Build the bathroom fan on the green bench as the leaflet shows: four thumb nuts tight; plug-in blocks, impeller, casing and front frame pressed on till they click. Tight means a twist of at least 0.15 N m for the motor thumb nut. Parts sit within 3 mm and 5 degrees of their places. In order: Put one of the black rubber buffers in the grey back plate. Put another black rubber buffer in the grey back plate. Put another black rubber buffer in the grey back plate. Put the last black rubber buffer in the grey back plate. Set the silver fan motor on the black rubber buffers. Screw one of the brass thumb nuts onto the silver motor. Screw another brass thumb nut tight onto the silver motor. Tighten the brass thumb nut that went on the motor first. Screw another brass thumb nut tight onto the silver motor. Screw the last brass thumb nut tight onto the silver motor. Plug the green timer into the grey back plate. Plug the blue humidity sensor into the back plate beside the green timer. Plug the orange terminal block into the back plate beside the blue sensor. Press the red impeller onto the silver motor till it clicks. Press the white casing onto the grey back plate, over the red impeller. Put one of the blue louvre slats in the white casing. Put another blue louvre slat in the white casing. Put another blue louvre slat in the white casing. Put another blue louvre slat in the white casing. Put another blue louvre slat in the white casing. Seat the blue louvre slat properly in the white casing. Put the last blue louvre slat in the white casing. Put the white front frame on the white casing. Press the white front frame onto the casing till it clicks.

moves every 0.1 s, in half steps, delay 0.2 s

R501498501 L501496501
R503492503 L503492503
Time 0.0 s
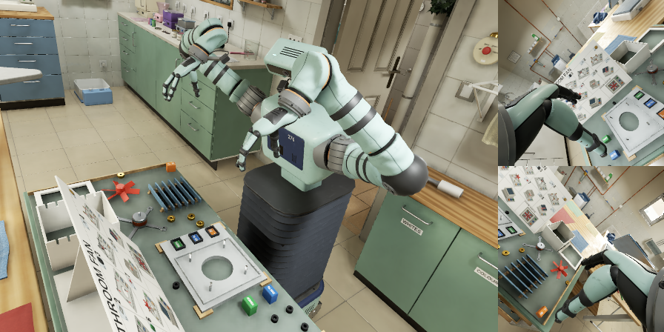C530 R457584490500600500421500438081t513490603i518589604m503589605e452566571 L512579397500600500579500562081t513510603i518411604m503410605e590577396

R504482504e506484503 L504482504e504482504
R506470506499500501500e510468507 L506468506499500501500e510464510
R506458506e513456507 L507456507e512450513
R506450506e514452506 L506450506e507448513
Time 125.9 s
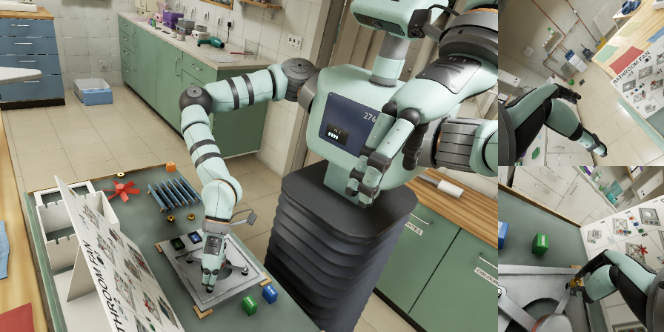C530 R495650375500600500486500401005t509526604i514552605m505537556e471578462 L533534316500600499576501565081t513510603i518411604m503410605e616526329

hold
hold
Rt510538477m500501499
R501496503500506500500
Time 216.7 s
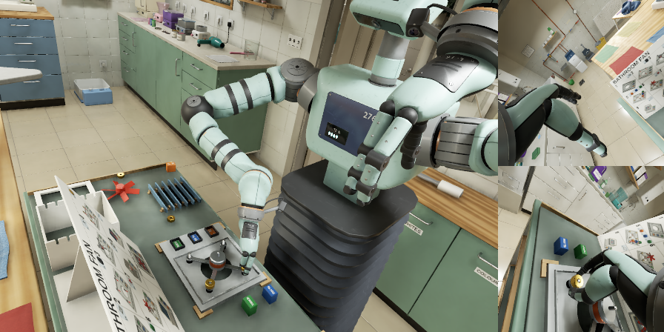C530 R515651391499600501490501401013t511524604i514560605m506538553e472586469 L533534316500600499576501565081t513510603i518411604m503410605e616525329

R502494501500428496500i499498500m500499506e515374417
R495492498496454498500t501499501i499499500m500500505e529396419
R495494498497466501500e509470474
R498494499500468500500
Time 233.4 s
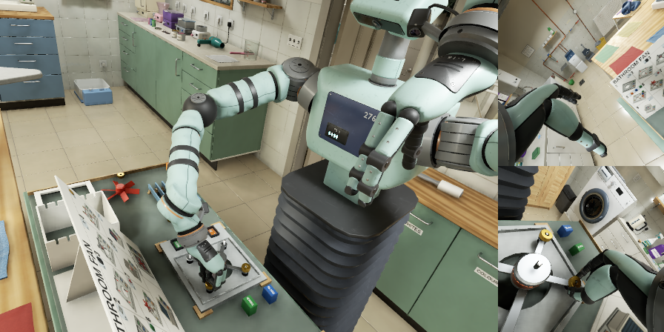C530 R494650375499600501576501436008t513525604i514553605m506536562e475579455 L533534316500600499576501565081t513510603i518411604m503410605e616525329

R503496503500512500500m500500497
hold
Ri507464476m500500497
Rt510539476
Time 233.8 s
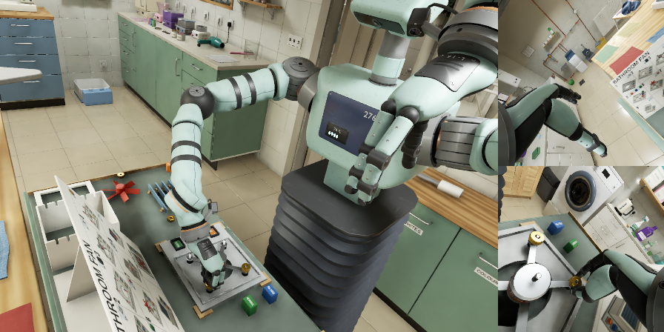C530 R494650375500600500565501424005t510527604i514552605m506536559e473576457 L533534316500600499576501565081t513510603i518411604m503410605e616525329

R499496502499512502500
R499496502499534502500i507464477m500500498
R499496502499548502500
R497496501499554502500
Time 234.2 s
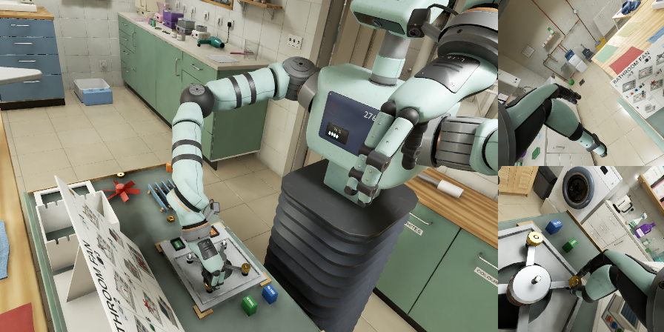C530 R494650375499600501559501419005t510527604i514552605m506536556e473575457 L533534316500600499576501565081t513510603i518411604m503410605e616525329

R497496501498542499500t513539476m500501498e515420456
hold
R495496502500506500500t517539476i506466477
hold
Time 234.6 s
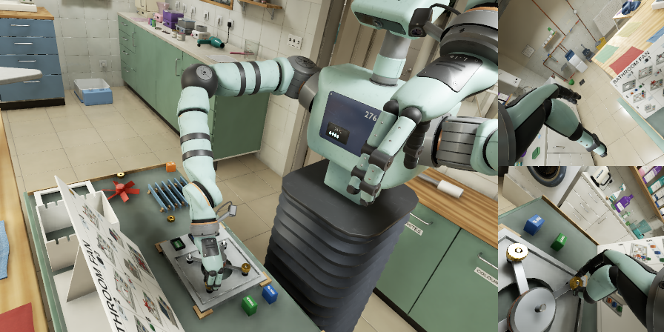C530 R495650375499600500531500405004t505528603i515551605m506537553e473560452 L533534316500600499576501565081t513510603i518411604m503410605e616525329

hold
Rt518539475i506466478
R495496502501508503500e502496496
R497496503502522501500t519539475
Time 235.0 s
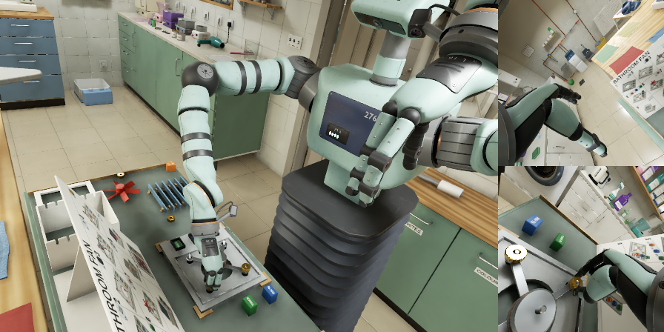C530 R495650375500600500530500405004t505528603i515551604m506538553e474558451 L533534316500600499576501565081t513510603i518411604m503410605e616525329

R496496505500532500500
R494496504497542501500t520539474
R494496504499550502500
R494496504499542502500t521540474
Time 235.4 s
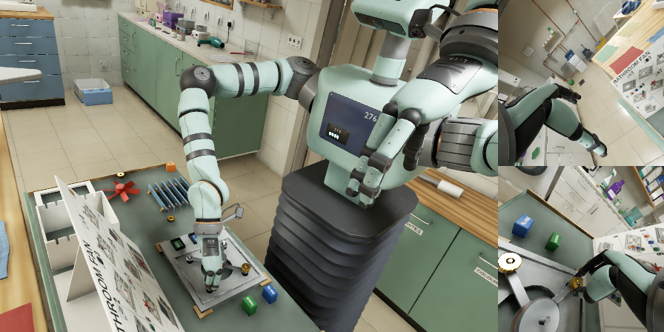C530 R495650375500600501513501401004t504528603i515551604m506538553e473561453 L533534315500600500576501565081t513510603i518411604m503410605e616525329

hold
R495496502499508502500
hold
R496496505
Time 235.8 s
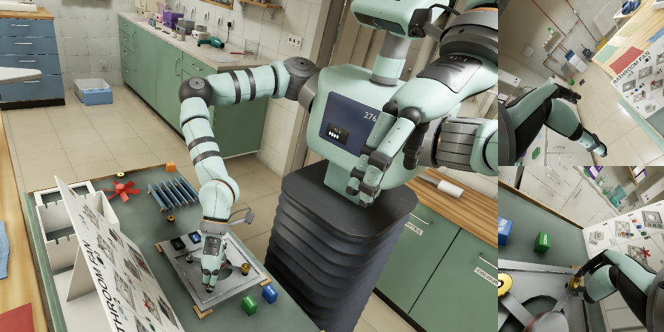C530 R495650375500600501491501400004t504528603i515551604m506538553e471570458 L533534316500600499576501565081t513510603i518411604m503410605e616525329

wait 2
R500498504500500500500
hold
R498496504
hold
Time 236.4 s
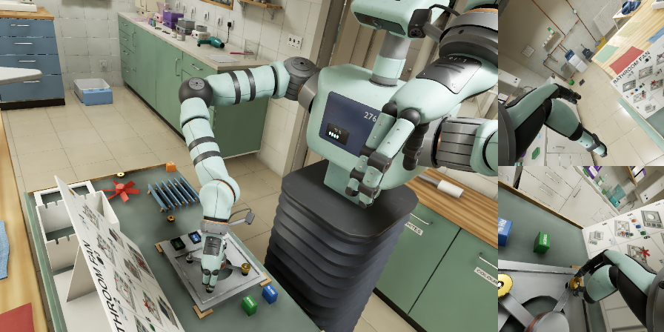C530 R495650375500600500491500400004t504528603i515551604m506538553e471571458 L533534315500600499576501565081t513510603i518411604m503410605e616525329

R501498503500500500500
hold
hold
hold
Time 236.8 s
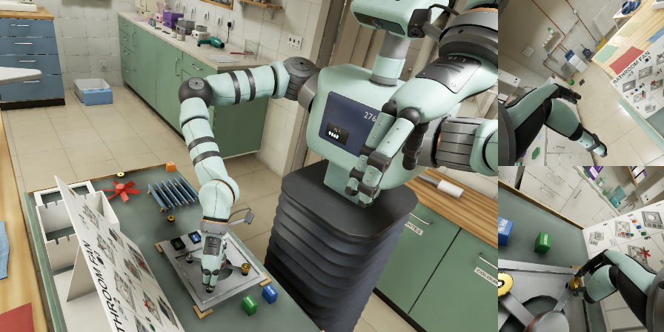C530 R495650375500600500492500400004t504528603i515551604m506538553e471570458 L533534316500600499576501565081t513510603i518411604m503410605e616525329

Rt517531485i503474486
R497496503499504502500t506510498i500492497
R494496504t500499500i500501500
Rt500499500i500501500
Rt501498500i500501500
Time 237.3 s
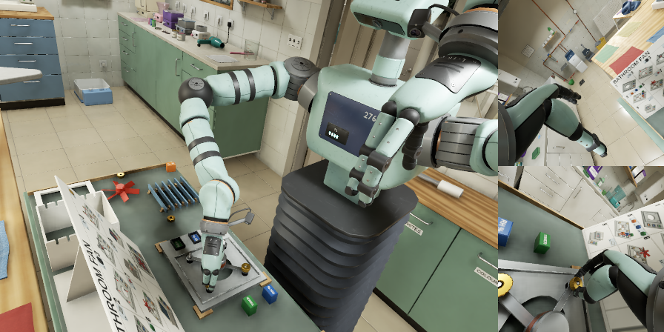C530 R495650375500600500491500400005t503527603i515552605m506538553e471571458 L533534316500600499576501565081t513510603i518411604m503410605e616525329

Rt501498500i500501500
Rt502492500i500505500m500500502
Rt505493501i498508500m500500505
Rt506495501m500498506
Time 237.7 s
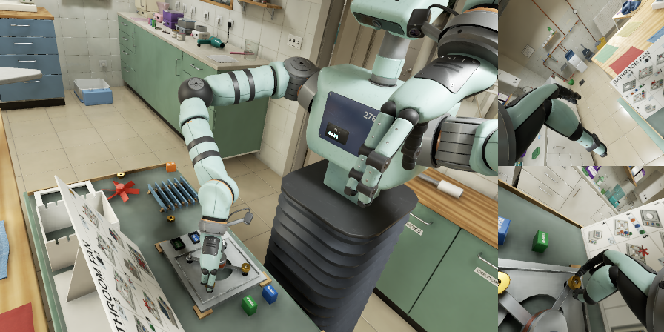C530 R494650375500600500490500400009t504525603i515555605m506538553e471571459 L533534316500600499576501565081t513510603i518411604m503410605e616525329

Rt506498501i498502500m500499506
Ri499498500m500500505
hold
R501492503
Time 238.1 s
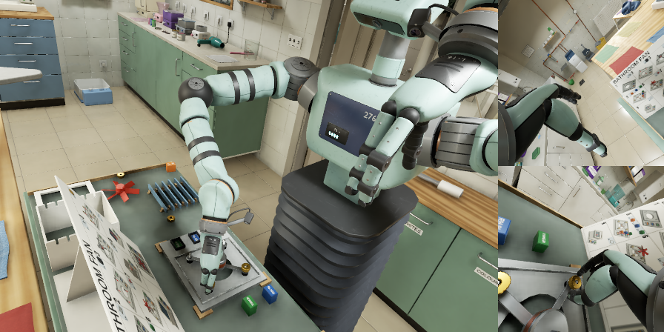C530 R494650375500600500490500400018t511519604i513562605m506536560e471571459 L533534316500600499576501565081t513510603i518411604m503410605e616525329

R500476504500496500500t501500500
R496464509500490500500
R489462526500482500500
R479468543502474501500
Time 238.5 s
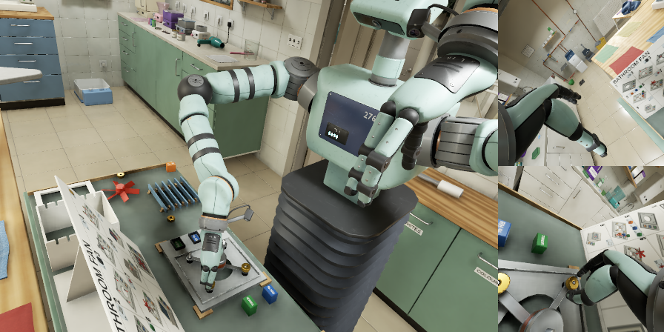C530 R494647376499600500493500400017t512518604i513560605m506537562e471569459 L533534316500600499576501565081t513510603i518411604m503410605e616525329

R471484555502468501500
R468498562501466498500
R471502561501468498500
R471500555500472500500
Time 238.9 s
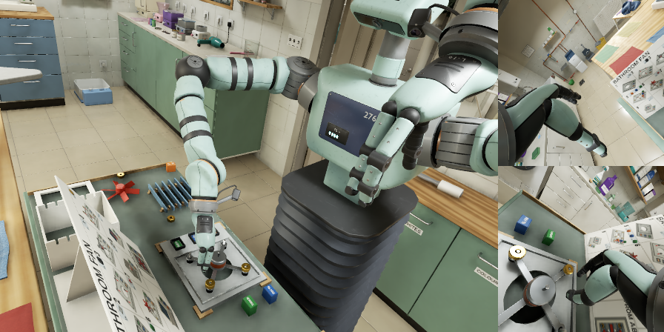C530 R490643383499600500510501400017t512518604i513560605m506537562e468559465 L533534316500600499576501565081t513510603i518411604m503410605e616525329

R470500554500472500500
R470500559502468501500e478564595
R468500569501464498500e485570598
R465502570501464498500
